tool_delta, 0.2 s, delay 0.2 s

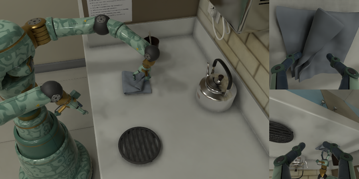R -187 728 592, 39 87 31, -63 0 78, 28, tips 0 -20 97, 0 19 97. L 24 840 854, -26 96 8, -97 -25 -6, 40, tips 0 26 96, 0 -25 97. Camera 868, 0 73 69, 100 0 0

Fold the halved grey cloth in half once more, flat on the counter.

R500500500500500500501i500500500 L522488496527500496501t500500500
